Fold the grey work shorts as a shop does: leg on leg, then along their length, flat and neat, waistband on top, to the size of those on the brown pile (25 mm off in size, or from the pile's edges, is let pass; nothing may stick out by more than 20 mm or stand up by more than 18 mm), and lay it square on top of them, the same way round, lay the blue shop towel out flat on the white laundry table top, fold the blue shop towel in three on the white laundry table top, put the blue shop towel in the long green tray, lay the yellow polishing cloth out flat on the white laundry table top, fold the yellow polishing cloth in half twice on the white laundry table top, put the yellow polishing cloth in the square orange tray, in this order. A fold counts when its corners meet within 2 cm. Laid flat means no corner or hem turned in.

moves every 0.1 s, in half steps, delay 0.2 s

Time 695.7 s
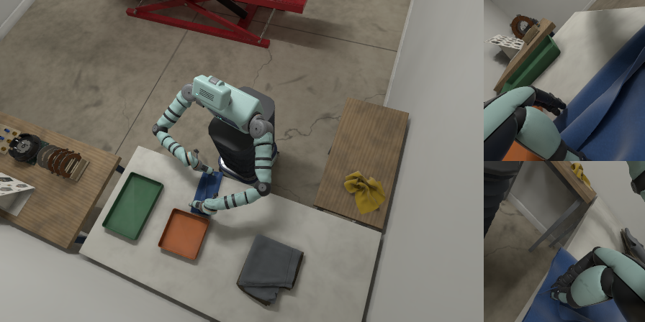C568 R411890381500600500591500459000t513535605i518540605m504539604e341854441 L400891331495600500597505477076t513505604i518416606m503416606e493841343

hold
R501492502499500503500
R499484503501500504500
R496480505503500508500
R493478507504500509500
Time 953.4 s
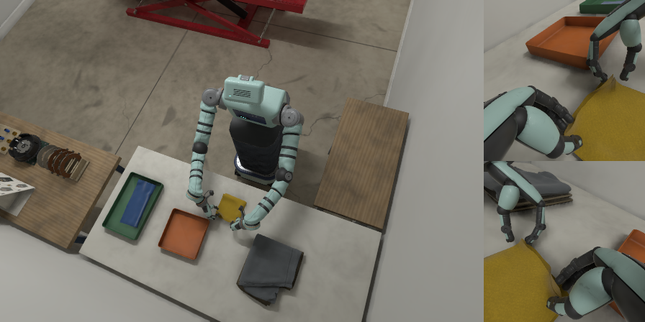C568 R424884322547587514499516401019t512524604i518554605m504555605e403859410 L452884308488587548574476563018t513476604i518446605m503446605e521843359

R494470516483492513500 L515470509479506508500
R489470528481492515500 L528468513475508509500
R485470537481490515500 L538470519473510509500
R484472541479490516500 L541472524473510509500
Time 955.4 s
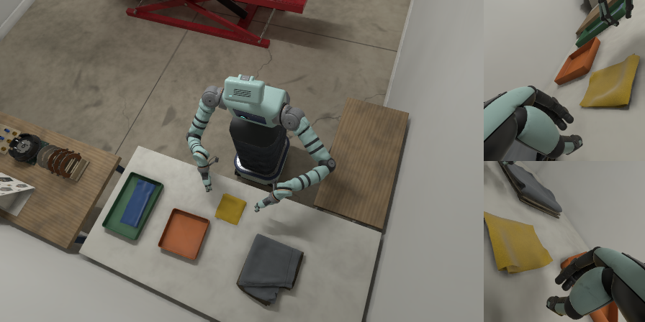C568 R415872356501598478506478403019t512524604i518554605m504555605e386879439 L488870324479597487584525549018t513476604i518446605m503446605e579851374

R531524475481500497500
R534526472479500497500
R537526474479500499500
R538526478479500499500
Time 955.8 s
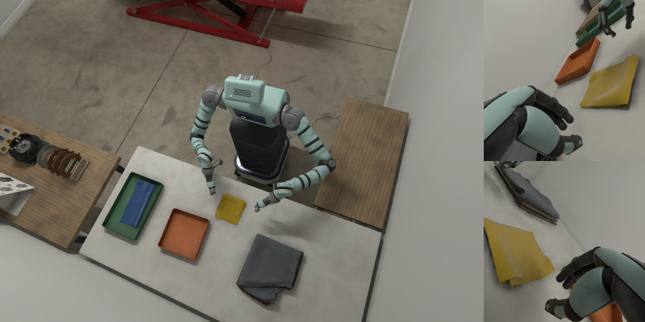C568 R421876351501595468506468405026t512520604i518558605m504558605e391883440 L488869324479597487584525549018t513476604i518446605m503446605e579851374

R534528481479500497500
R525522491485500498500
R515516502492500500500
R507512504494500500500
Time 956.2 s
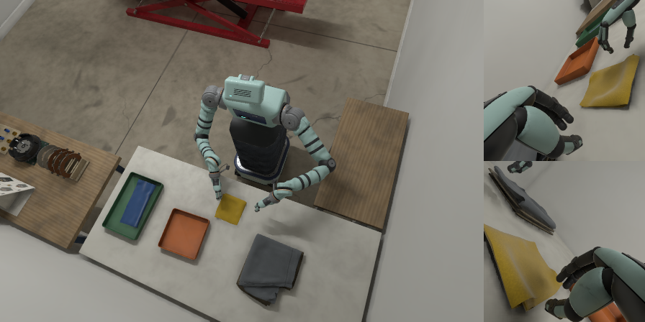C568 R429883345502589454505454411026t512520604i518558605m504558605e397887443 L488870324479597487584525549018t513476604i518446605m503446605e579851374

R505510505
R503506503498500499500
R501504504
R502504506
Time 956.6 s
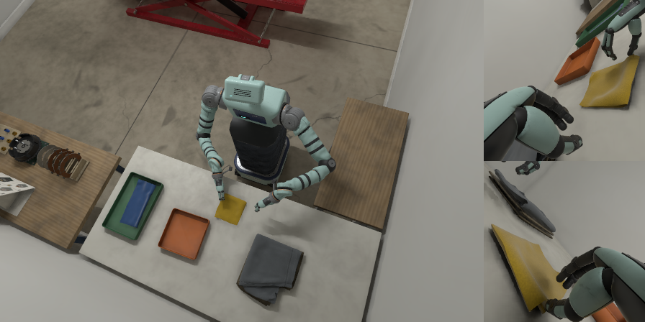C568 R432887345502587450505450414026t512520604i518558605m504558605e399890446 L488869324479597487584525549018t513476604i518446605m503446605e579851374

R503502505
R502502506
R500504506
R500506506
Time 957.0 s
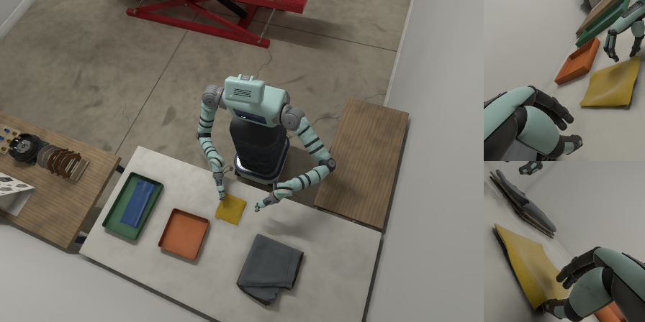C568 R432888345502586449505449414026t512520604i518558605m504558605e399890447 L488870324479597487584525549018t513476604i518446605m503446605e579851374

R500504506
R500502506
R501502504
hold
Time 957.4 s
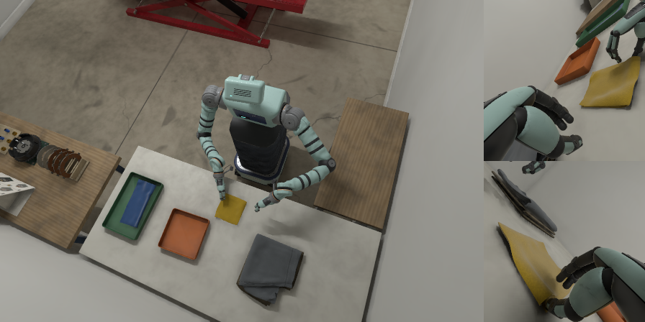C568 R432889346502586449505449414024t512521604i518558605m504558605e399891448 L488869324479597487584525549018t513476604i518446605m503446605e579851374

Rt501496501
R499500502
Rt502495501
hold
R501494502t501494501
R500488500502500501500t501493501
R499482498504500501500t501494501
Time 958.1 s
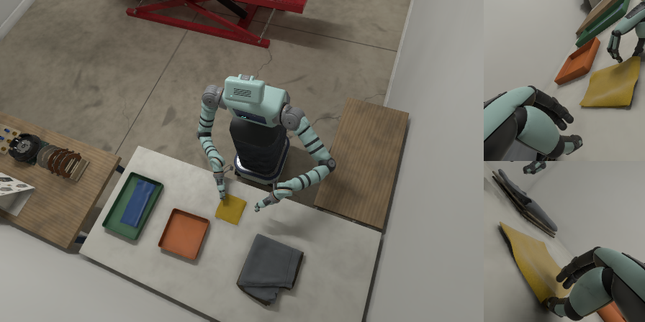C568 R432890347502586449505449414023t512523604i518558605m504558605e399891448 L488870324479597487584525549018t513476604i518446605m503446605e578851374

R501478498504500499500t500498500
R512482489506500500500t500502500
R523488477509500502500
R533494467509500502500t499503500
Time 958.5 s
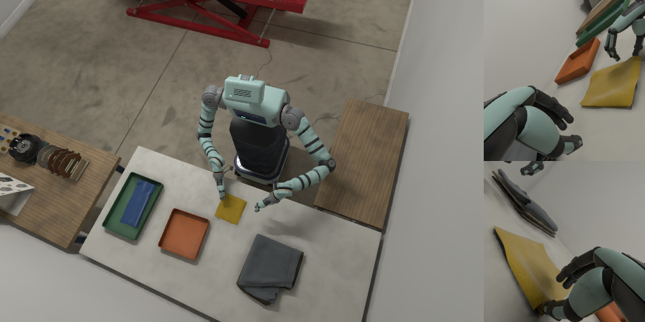C568 R433887346502588452505452413029t513517605i518558605m504558605e400890446 L488870324479597487584525549018t513476604i518446605m503446605e579851374

R540496463508500500500e526476448
R542494462508500500500e516468444
R538494465508500500500e511464446
R526502474508500500500e503470458
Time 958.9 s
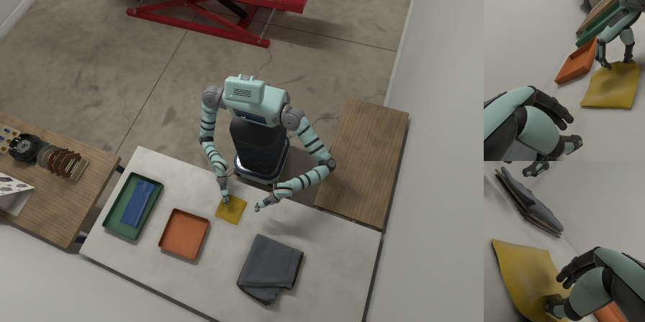C568 R440886339502591458506458409026t513520605i518558605m504558605e405886436 L488870324479597487584525549018t513476604i518446605m503446605e579851374

R512506482506498500500
R505508488e493482481
R504508493502500499500
R499508496e494490491
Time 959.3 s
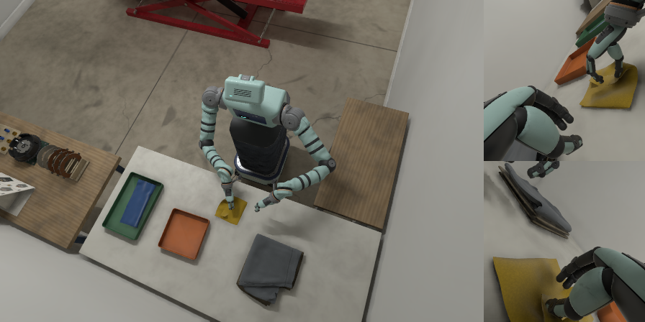C568 R446887332501593464506464407026t513520605i518558605m504558605e406880427 L488870324479597487584525549018t513476604i518446605m503446605e579851374

R498508501
R497506505
R500506506
R501504510t500498500
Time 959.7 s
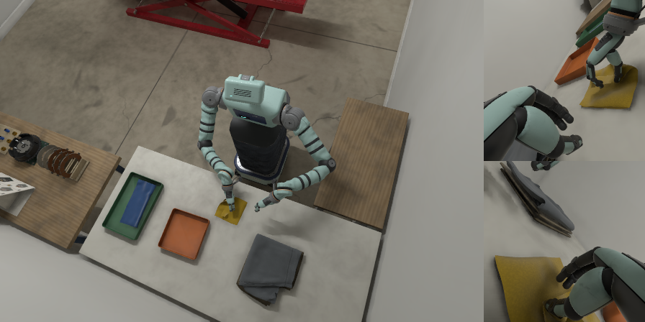C568 R446889331502594465506465407025t513521605i518558605m504558605e405878425 L488869324479597487584525549018t513476604i518446605m503446605e579851374

R502504514
R503502520t500495500
R505500528t501493501
R506500531t501491501
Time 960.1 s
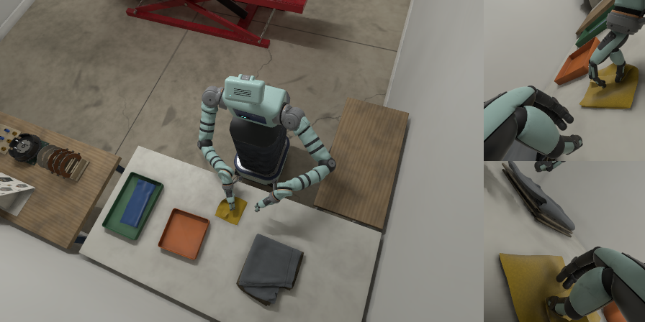C568 R446890332502594465506465407021t512525604i518558605m504558605e405880426 L488870324479597487584525549018t513476604i518446605m503446605e578851374

R507500533t501491501
R507500533t500491501
R507502533t500491501
R507502535t500491502
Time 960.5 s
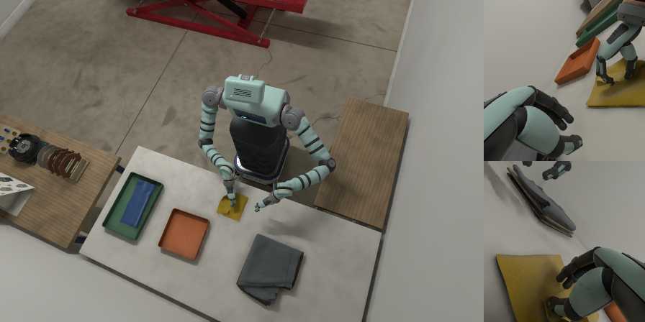C568 R448890338502594465506465407023t513523603i518558605m504558605e405883430 L488869324479597487584525549018t513476604i518446605m503446605e579851374

R507502535
R505502536
R505504536t501491502
R505504534t501490501e498510517
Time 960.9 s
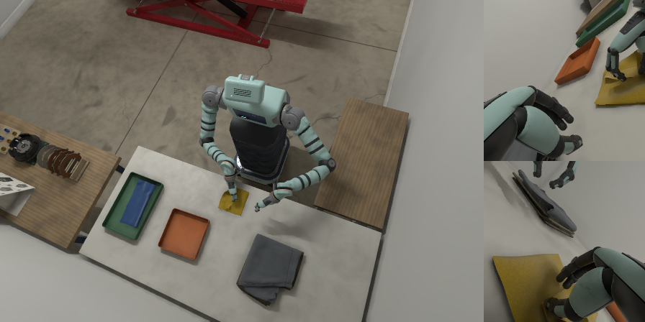C568 R450890345502594465506465407024t513522604i518558605m504558605e406886435 L488870324479597487584525549018t513476604i518446605m503446605e579851374

R506504531
R508504531t500488501
R509502533
R507502535t500488502
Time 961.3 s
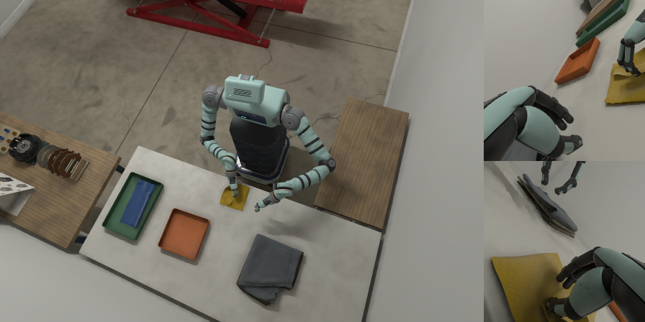C568 R451890352502594465506465407023t513522604i518558605m504558605e406889439 L488870324479597487584525549018t513476604i518446605m503446605e578851374

R505504534
R505504526t501488501
R503504518t501488501
R501504510
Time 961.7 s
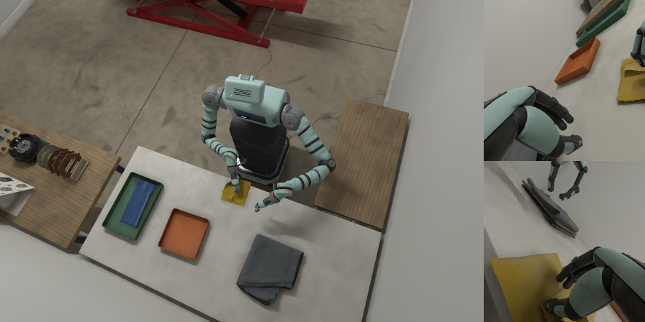C568 R453890359502594465506465407025t512521604i518558605m504558605e407891443 L488869324479597487584525549018t513476604i518446605m503446605e578851374

Rt501488501
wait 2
Rt501487501
hold
R499504504
hold
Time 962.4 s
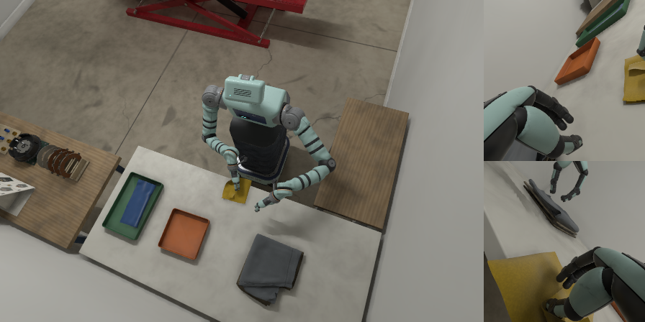C568 R453890360502594465506465407025t513521604i518558605m504558605e408892444 L488869324479597487584525549018t513476604i518446605m503446605e578851374

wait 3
R499502502
R499500502
R499498502498500501500
R499496504
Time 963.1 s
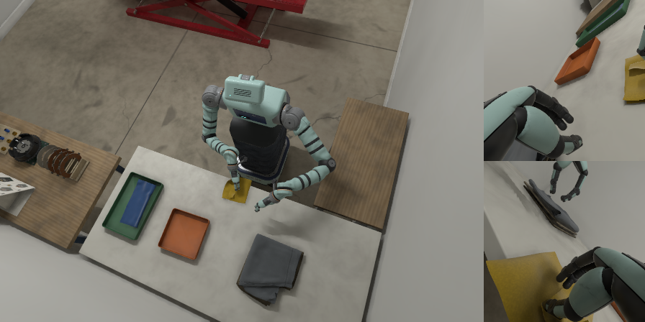C568 R453889361502594465506465407027t513519605i518558605m504558605e408892444 L488870324479597487584525549018t513476604i518446605m503446605e578851374

R499494504
R497492505498500499500t500494500
R497490505496500499500t500497500
R495490505496498501500t500501500
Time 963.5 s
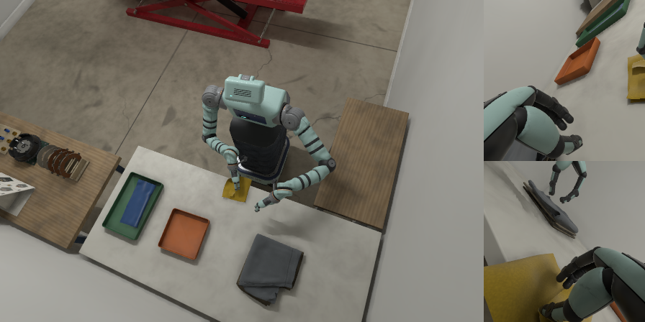C568 R453888361502593464506464407034t513512605i518558605m504558605e408892444 L488870324479597487584525549018t513476604i518446605m503446605e578851374

R494488508496498501500t499507500
R490486509496498499500t499509499e482494503
R486488510
R484488510498498499500
